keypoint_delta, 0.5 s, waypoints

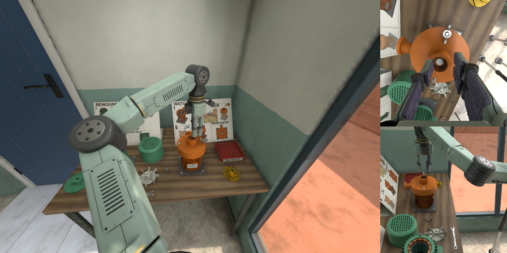R 25 348 488, 0 100 -1, 35 0 -94, 34. Base. Camera 599, 0 56 83, 100 0 0

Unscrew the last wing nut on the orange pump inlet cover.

R544503510515499503487500497 B500500500
